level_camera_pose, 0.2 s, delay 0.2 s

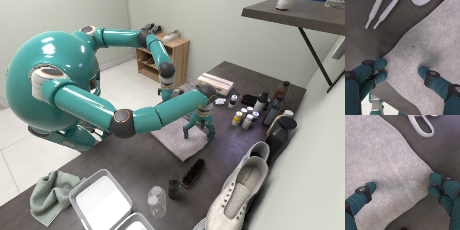R 129 579 476, 0 100 -1, 100 0 -1, 86, tips 0 -52 146, 12 51 146, -12 51 147. L -18 579 653, -1 100 0, -3 0 -100, 50, tips 0 34 146, 12 -33 147, -12 -33 146. Camera 598, 2 68 73, 100 -2 0
R532645369500600499600500499086t500500500i500500500m500500500 L496645413499600500497500400050t500500500i500500500m500500500

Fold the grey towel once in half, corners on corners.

R532633369500600499600500498086m500501500 L495633414499600500497500400050i500499500m500500501
